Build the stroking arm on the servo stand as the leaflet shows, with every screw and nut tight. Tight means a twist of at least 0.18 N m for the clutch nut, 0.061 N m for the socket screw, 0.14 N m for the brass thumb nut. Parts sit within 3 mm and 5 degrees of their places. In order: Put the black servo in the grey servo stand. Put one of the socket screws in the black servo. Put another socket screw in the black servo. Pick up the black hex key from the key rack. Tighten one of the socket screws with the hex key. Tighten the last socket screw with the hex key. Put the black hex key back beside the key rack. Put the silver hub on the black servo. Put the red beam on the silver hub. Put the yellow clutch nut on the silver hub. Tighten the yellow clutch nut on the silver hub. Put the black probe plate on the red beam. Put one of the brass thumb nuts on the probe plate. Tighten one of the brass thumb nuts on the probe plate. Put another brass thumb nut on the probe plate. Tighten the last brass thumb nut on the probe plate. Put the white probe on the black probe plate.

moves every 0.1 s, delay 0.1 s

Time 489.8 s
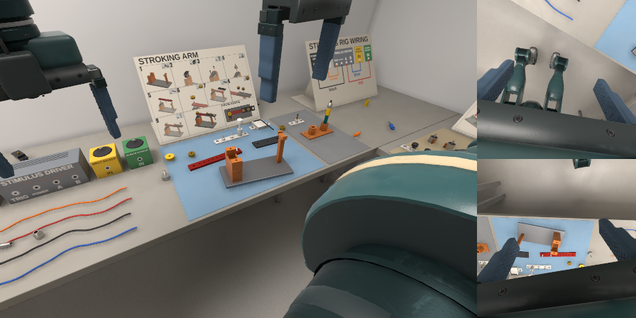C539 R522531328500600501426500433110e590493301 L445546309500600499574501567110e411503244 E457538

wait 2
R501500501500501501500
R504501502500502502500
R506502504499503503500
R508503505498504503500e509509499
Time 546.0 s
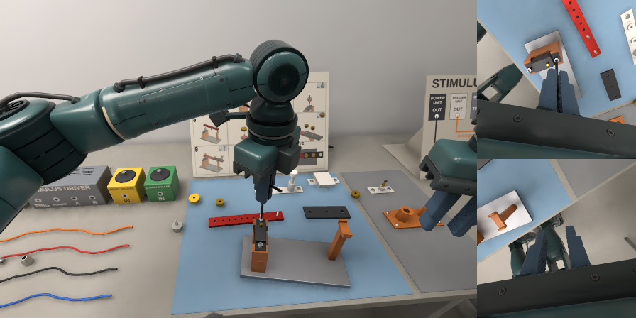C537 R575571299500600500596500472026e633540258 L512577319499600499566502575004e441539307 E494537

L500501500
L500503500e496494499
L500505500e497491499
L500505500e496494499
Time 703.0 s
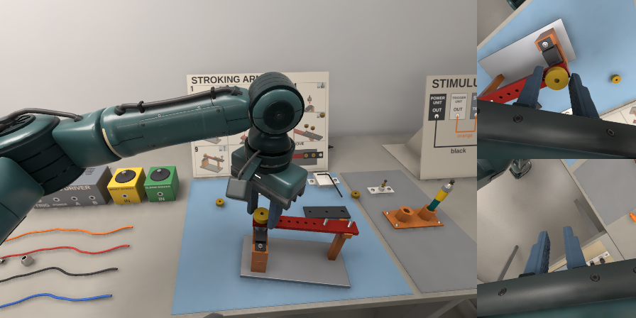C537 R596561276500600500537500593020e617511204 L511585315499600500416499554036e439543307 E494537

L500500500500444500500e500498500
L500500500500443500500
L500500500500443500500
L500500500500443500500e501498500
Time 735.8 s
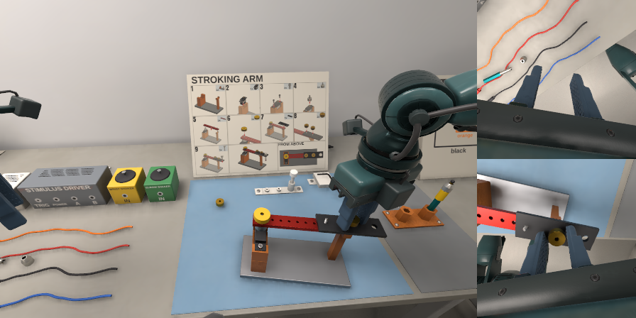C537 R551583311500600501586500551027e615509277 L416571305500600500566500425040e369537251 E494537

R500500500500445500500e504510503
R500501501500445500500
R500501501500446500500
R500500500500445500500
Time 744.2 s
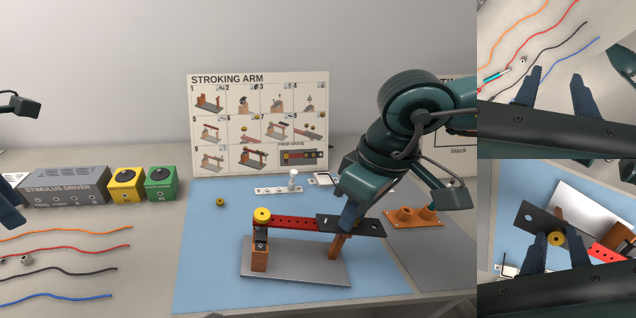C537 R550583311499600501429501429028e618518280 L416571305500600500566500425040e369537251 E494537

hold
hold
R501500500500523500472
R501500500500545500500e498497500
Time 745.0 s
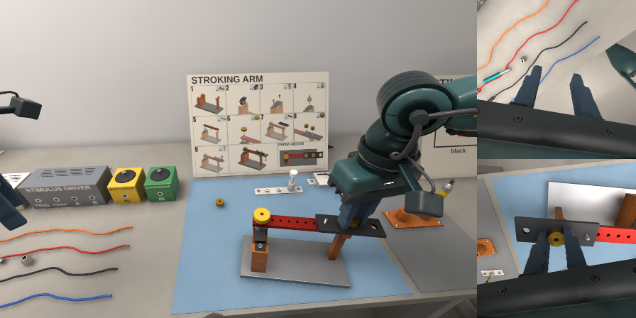C537 R550583311500600501401500490021e618516279 L416571305500600500566500425040e369537251 E494537

R500500500500555500500
R500500500500556500500
R500500500500556500500e499495498
R500500500500555500500
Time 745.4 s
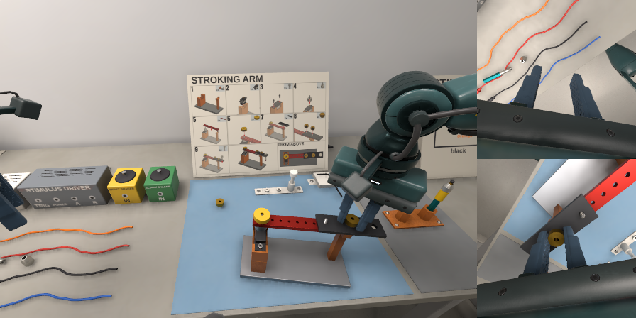C537 R551583311500600501431499573021e617513278 L416571305500600500566500425040e369537251 E494537

R500500500500555501500
R500500500500555501500
R500500500500555500500e498493498
R500500499500555500500
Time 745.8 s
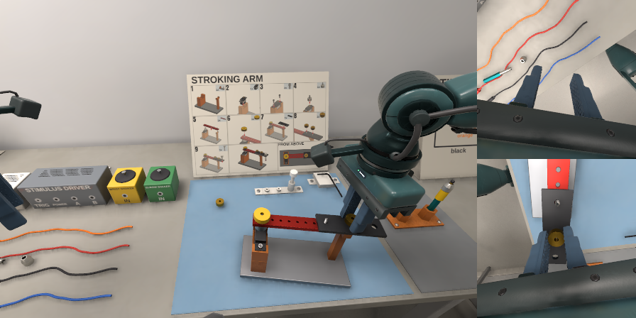C537 R551583311500600501505499600021e616510277 L416571305500600500566500425040e369537251 E494537

R500500499499556500500
R500500499499556500500
R500500500500555500500e496491497
R500500499500555500500
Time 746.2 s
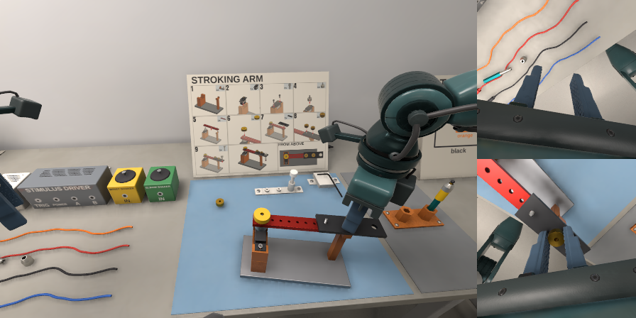C537 R551583311500600501576499565021e614506276 L416571305500600500566500425040e369537251 E494537

R500500499500556500500
R500500499499556500500
R499500500499555501500e493489497
R499500500500555501500
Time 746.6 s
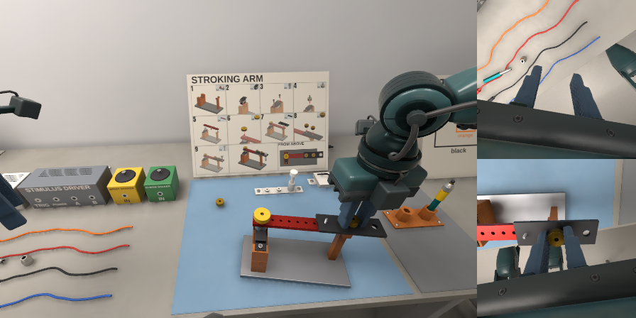C537 R551583311500600501599500489021e610500275 L416571305500600500566500425040e369537251 E494537

R499500500500555500500e492488497
R499500500500555500500e497495499
R499500500500556500500e497496499
R499500500500555500500e499499500
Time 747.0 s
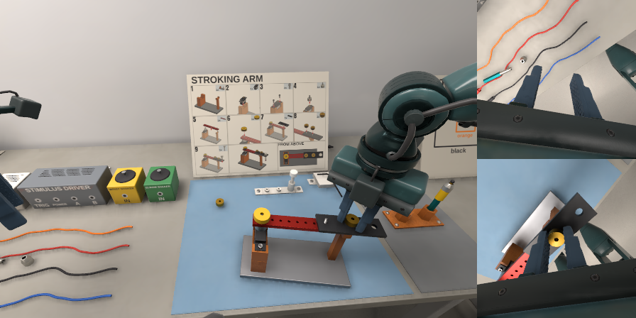C537 R550583311500600501561501420021e608497274 L416571305500600500566500425040e369537251 E494537

R500500500500555500500e498497499
R500500500499552501500
R500500500500533501500
R500500500500512500500
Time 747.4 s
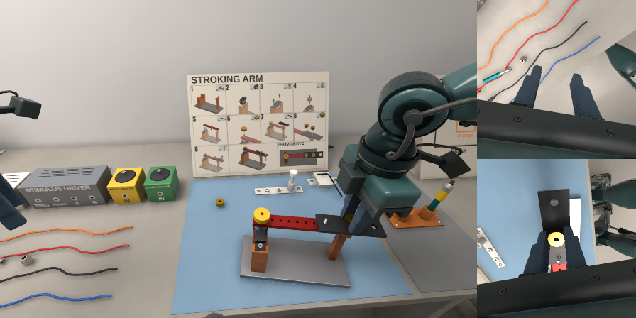C537 R550583311500600501489501401021e606494273 L416571305500600500566500425040e369537251 E494537

hold
hold
R500500500500478500510
R500500500500455500507
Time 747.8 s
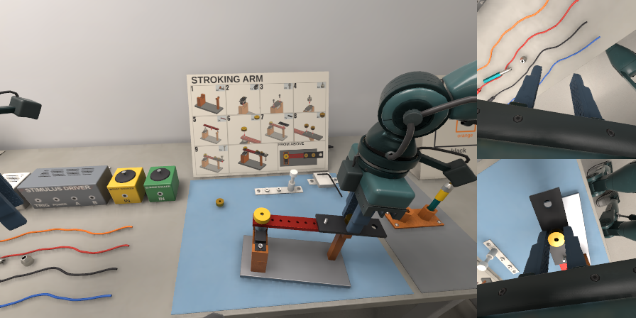C537 R550583311500600501485501401021e606494273 L416571305500600500566500425040e369537251 E494537

R500500499500445500500e512517506
R500500500500445500500
R500501500500445500500
R500500500501445500500e509515504
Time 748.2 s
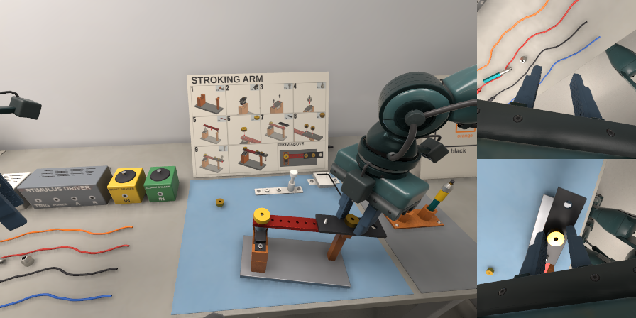C537 R550583311500600501562501422028e611501275 L416571305500600500566500425040e369537251 E494537

R500500500501444500500
R501500500500444500500
R500500500500445500500
R500500500500445500500e506512503
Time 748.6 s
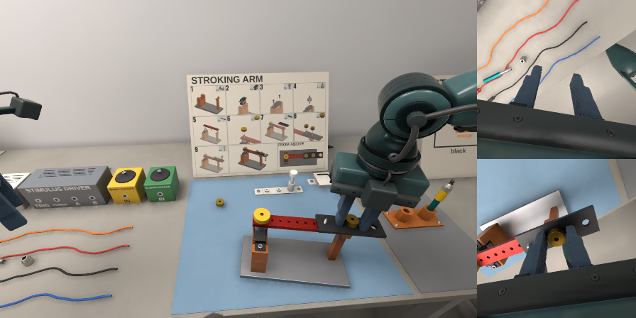C537 R551583311500600501600500492028e614506276 L416571305500600500566500425040e369537251 E494537

R500500500501445500500
R501500500501445500500
R500500500500444500500e504510503
R500500500500445500500
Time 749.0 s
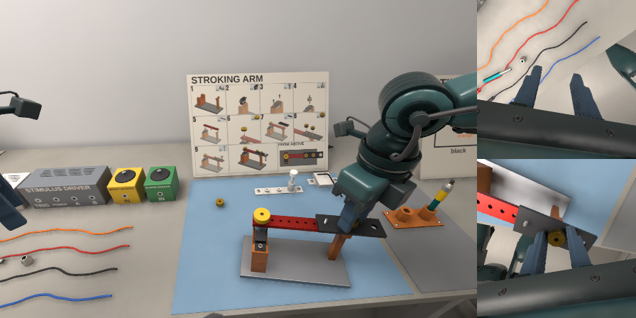C537 R551583311500600501575499566028e616511278 L416571305500600500566500425040e369537251 E494537

R500500501500445500500
R501500500500445500500
R500500500500445500500e503509502
R500500501501445500500
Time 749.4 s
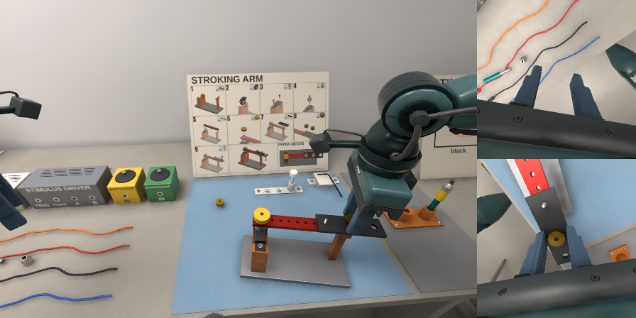C537 R551583311500600501514499599028e617513278 L416571305500600500566500425040e369537251 E494537

R500500501500445500500
R500500500500445500500
R499500500500444500500e502507503
R499500500500444500500
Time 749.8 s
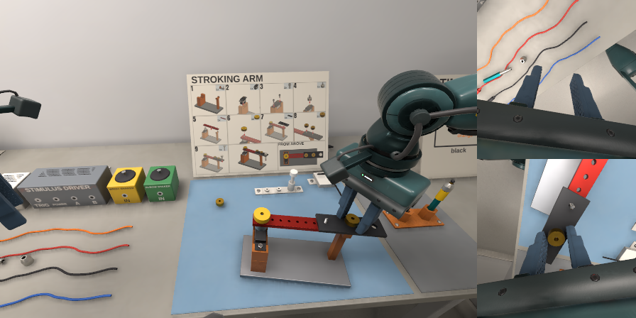C537 R551583311500600501430499571028e618516279 L416571305500600500566500425040e369536251 E494537

R500501501500445500500
R500500501501445500500e502506501
R500500500501445500500
R500500499500445499500e499497500
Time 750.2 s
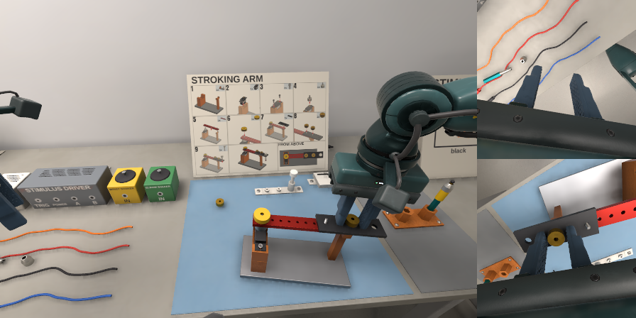C537 R550583312499600501400499498028e619519280 L416571305500600500566500425040e369537251 E494537

R500500500500445499500
R499500500500448500500
R500500500500467500500
R500500500500488500500
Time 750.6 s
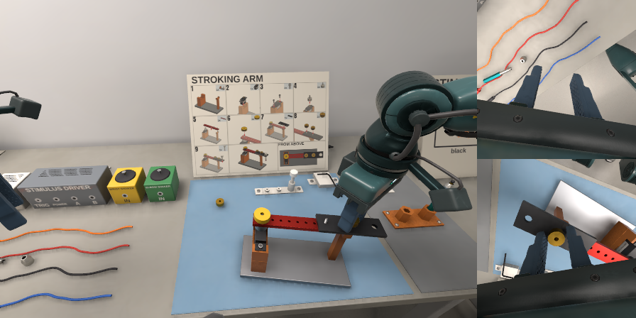C537 R550583311500600501429500430028e618518280 L416571305500600500566500425040e369537251 E494537

hold
R500500500500500500500
hold
R500500500500504500472
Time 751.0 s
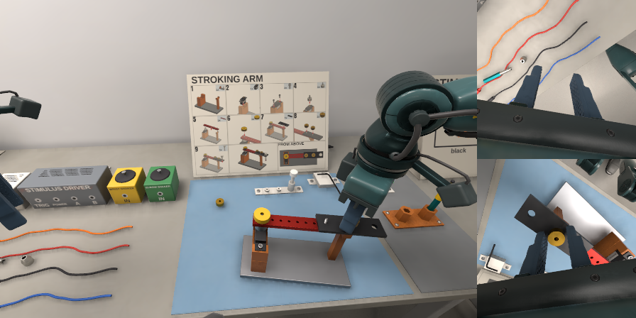C537 R550583311500600501432501427028e618518280 L416571305500600500566500425040e369537251 E494537

R500500500500523500500
R500500500500543500500e500497499
R500500500500553500500
R500500500500555500500
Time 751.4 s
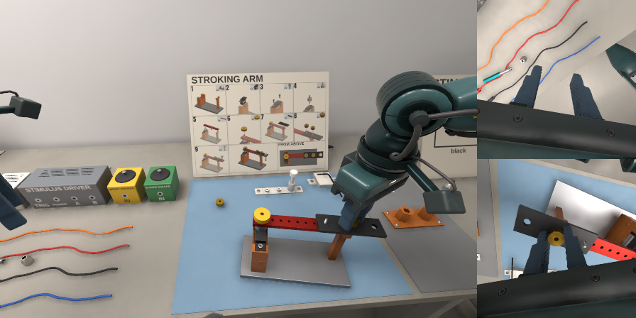C537 R550583311500600501404500470021e618517279 L416571305500600500566500425040e369537251 E494537

R500500500500555500500e500495498
R500500500500555501500
R500500500499555501500
R500500500500556501500
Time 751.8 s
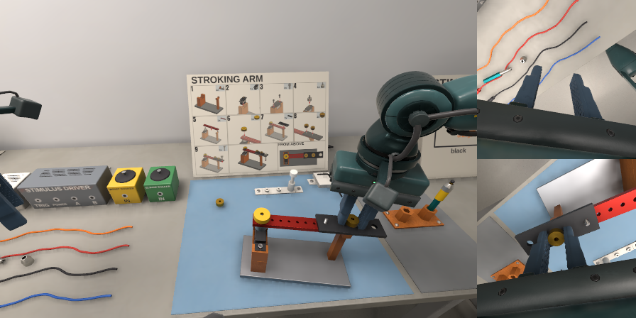C537 R551583311500600501408500539021e617515279 L416571305500600500566500425040e369537251 E494537

R500500500500556501500e499495497
R500500500500555500500
R500500500500555500500
R500500499500555500500e498494498
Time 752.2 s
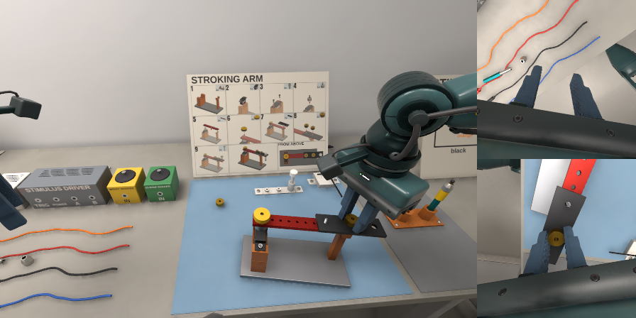C537 R551583311500600501475499597021e616511278 L416571305500600500566500425040e369537251 E494537

R500500499500555500500
R499500500500556501500
R499500500500556501500
R499500500500555500500e496492498
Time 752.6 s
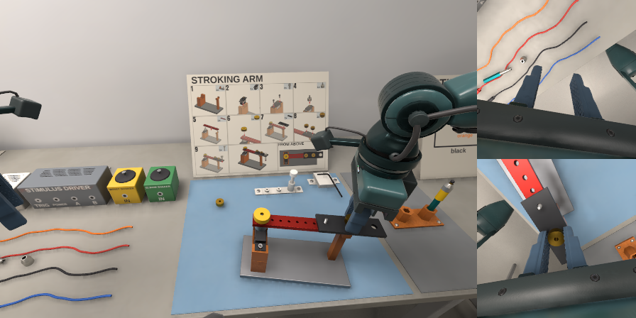C537 R551583311500600501553499585021e614507276 L416571305500600500566500425040e369537251 E494537

R499500500499555500500
R499500500499555500500
R499500500500555500500
R499500500500555500500e494489497
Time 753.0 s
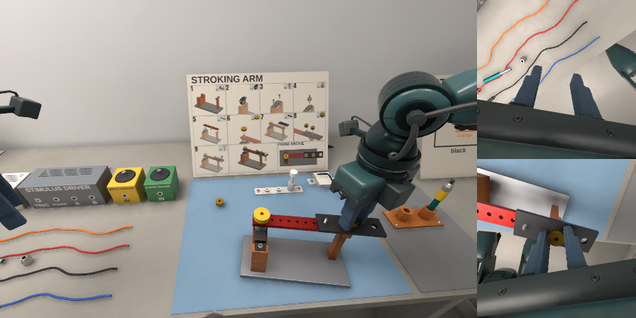C537 R551583311500600501598500520021e612502275 L416571305500600500566500425040e369537251 E494537

R499500500500556500500
R499500500500556501500
R500500500500555501500
R500500500500555500500e496495499
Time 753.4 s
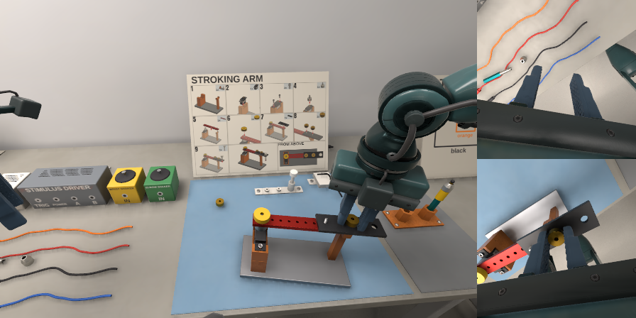C537 R550583311500600501582501442021e608497274 L416571305500600500566500425040e369537251 E494537

R500500500500555500500e500500501
R500500500500556501500e501502501
R500500500499555500500
R500500500499552500500e492491497
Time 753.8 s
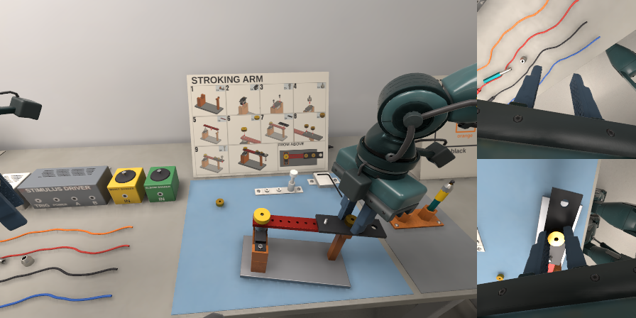C537 R550583311500600501515501401021e607496274 L416571305500600500566500425040e369537251 E494537

R500500500500533500500
R500500500500512500500
R500500500500502500500
hold
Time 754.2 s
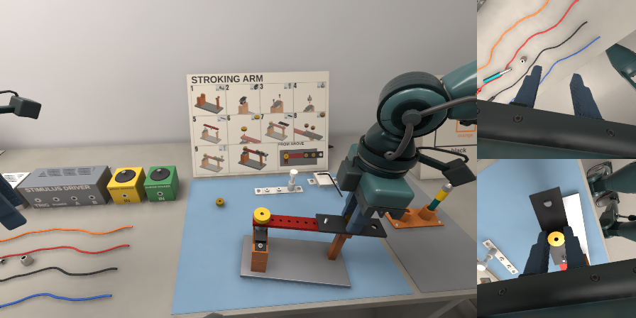C537 R550583311500600501485501401021e605494273 L416571305500600500566500425040e369537251 E494537

hold
R500500500500477500510
R500500499500454500507
R501500499500445500500
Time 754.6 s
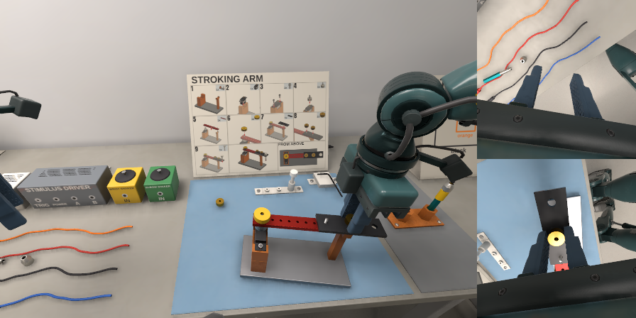C537 R550583311500600501517501402028e607496274 L416571305500600500566500425040e369537251 E494537

R500500500500445500500
R500500500500445500500e511516505
R500500500501445500500
R501500500501445500500
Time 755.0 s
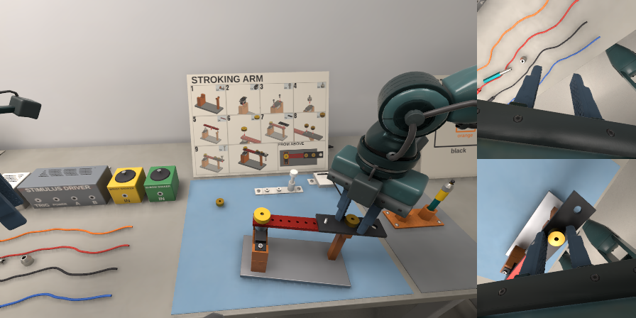C537 R550583311500600501583501444028e612503275 L416571305500600500566500425040e369537251 E494537

R500500500500445500500
R500500500500445500500e507513504
R500500500500445500500
R501501500500445500500
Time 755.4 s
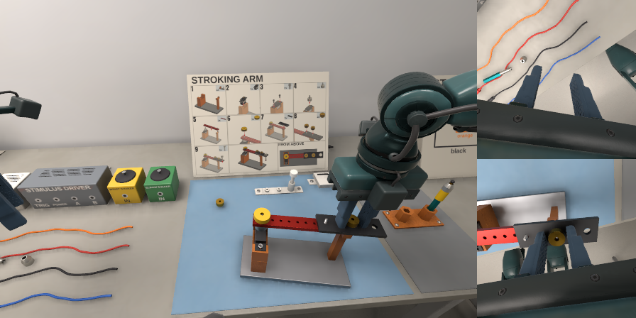C537 R550583311500600501598500522028e615508277 L416571305500600500566500425040e369537251 E494537

R501500500500445500500e505511502
R500500501500444500500
R500500501501445500500
R500500500501445500500e504509502
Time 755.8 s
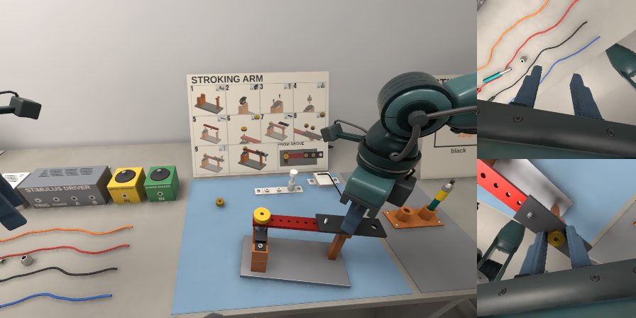C537 R551583311500600501551499586028e616511278 L416571305500600500566500425040e369537251 E494537

R500500500500445500500
R500500500500445500500
R500500501500444500500e503508502
R500500500500445500500
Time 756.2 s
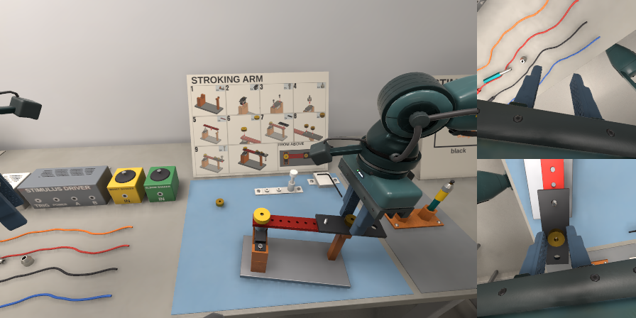C537 R551583311500600501473499596028e618515278 L416571305500600500566500425040e369537251 E494537

R500500500500445500500
R500500500500445500500e501506502
R500500501500445500500
R500500501500445500500
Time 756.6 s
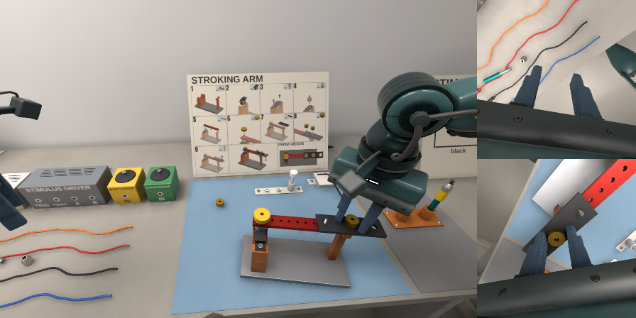C537 R551583311500600501412499547028e618517279 L416571305500600500566500425040e369537251 E494537

R499500500501444500500e501506502
R499500500501445500500
R500500500500445500500e499498500
R500500500500445499500
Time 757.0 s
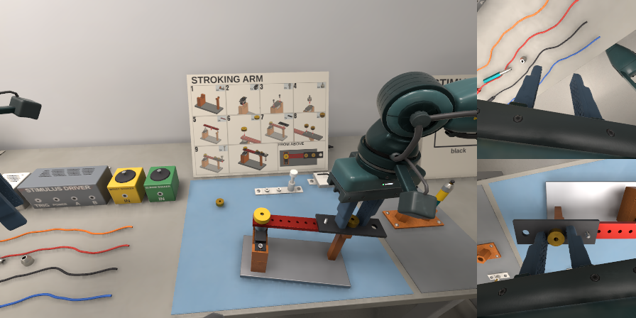C537 R550583311499600501402500478028e619519280 L416571305500600500566500425040e369537251 E494537

R500500500500448499500
R500500500500467500500
R500500500500488500500
R500500499500498500500
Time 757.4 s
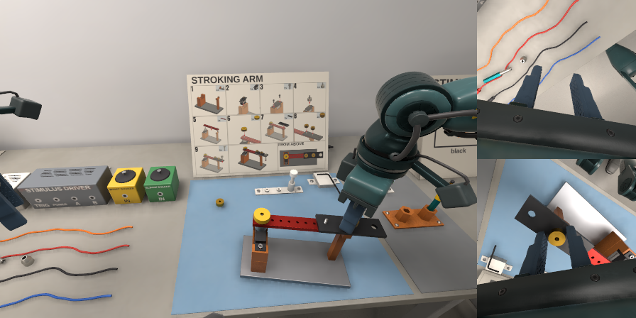C537 R550583311500600501432501427028e618518280 L416571305500600500566500425040e369537251 E494537

hold
R500500500
R500500500500504500472
R500500500500523500500
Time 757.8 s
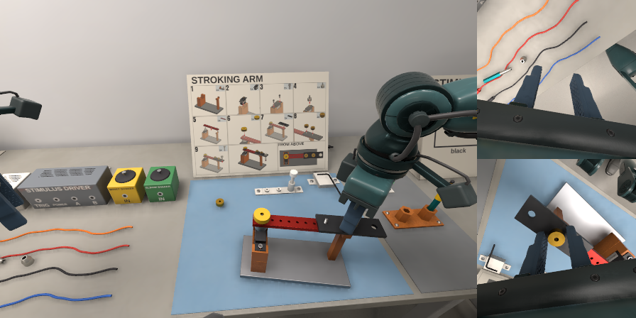C537 R550583311500600501431501428022e618518280 L416571305500600500566500425040e369537251 E494537

R500500500500544500500e500498499
R500500500500555500500
R500500500500557500500
R500500500500556500500
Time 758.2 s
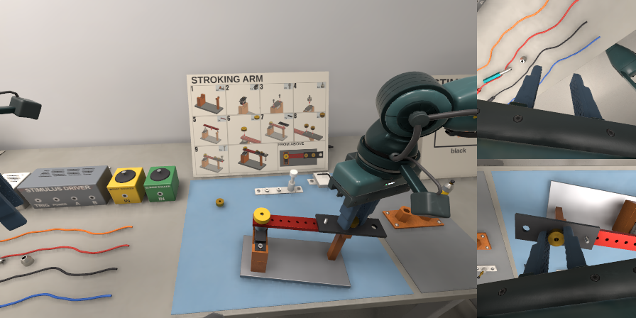C537 R550583311500600501400500492020e618516279 L416571305500600500566500425040e369537251 E494537

R500500500500556501500e499496498
R500500500500557501500
R500500500500557501500
R500500500500557501500e499495497
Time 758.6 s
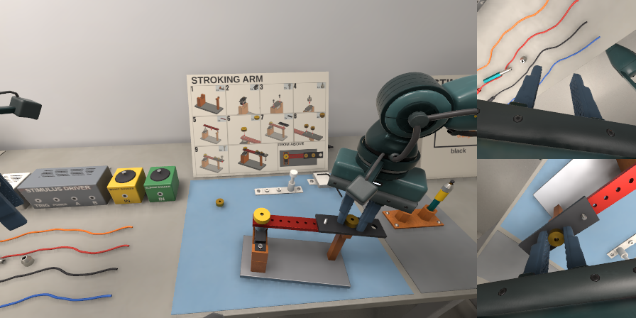C537 R551583311500600501427499568020e617513278 L416571305500600500566500425040e369537251 E494537

R500500500500556501500
R500500500500556501500
R500500500500557500500e497493498
R500500500500557500500
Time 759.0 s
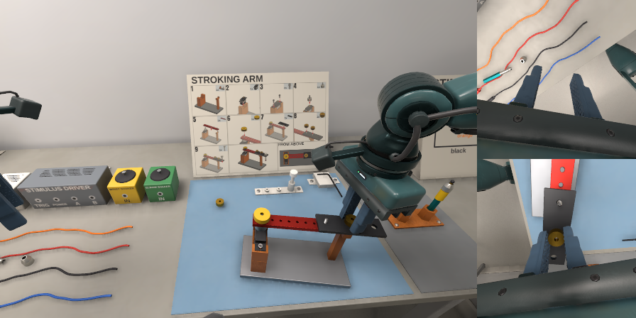C537 R551583311500600501500499600020e616510277 L416571305500600500566500425040e369537251 E494537

R500500500500557500500
R500500499499556500500
R500500499499556501500e496491497
R500500500500557501500
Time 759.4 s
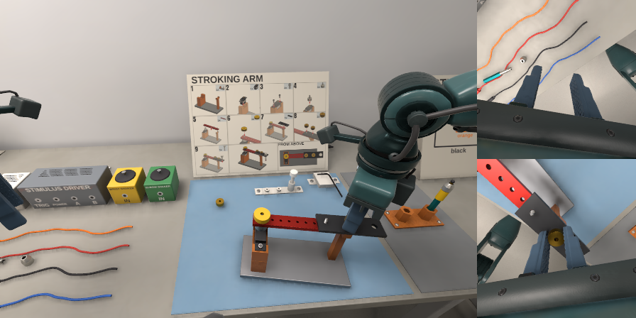C537 R551583311500600501574499567020e614506276 L416571305500600500566500425040e369537251 E494537

R500501500500557500500
R500501500499557500500e493489497
R500501500499557500500
R500501500499557500500
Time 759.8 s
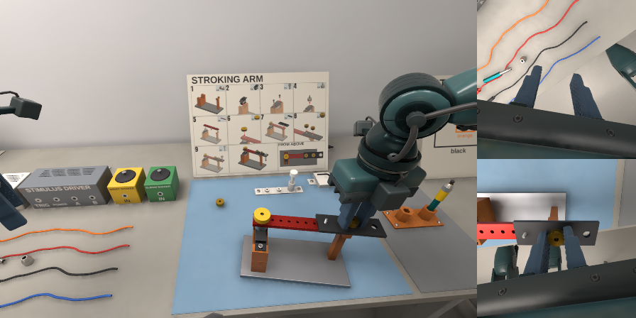C537 R551583311500600501600500502021e612502275 L416571305500600500566500425040e369537251 E494537

R500501500500554500500e491487497
R500500500500535500500
R500500500500513500500
R500500500
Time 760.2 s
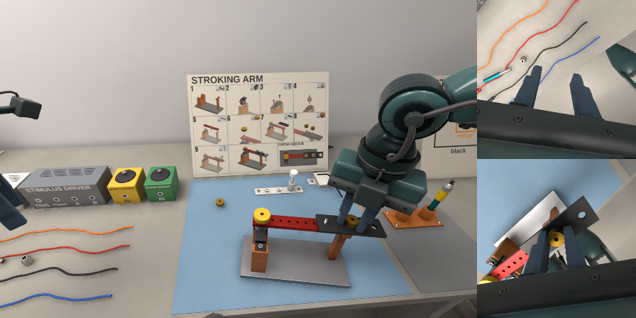C537 R550583311500600501583501444021e608497274 L416571305500600500566500425040e369537251 E494537

hold
R500500500500504500500
R500500500500520500500e501502501
R500500500500535500500e501501500
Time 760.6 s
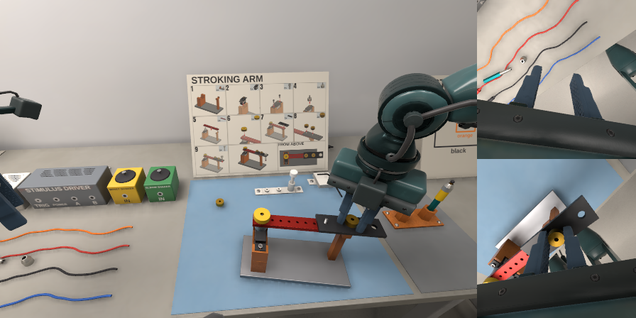C537 R550584311500600501576501435021e608497274 L416571305500600500566500425040e369537251 E494537

R500500500500528500500
hold
hold
hold
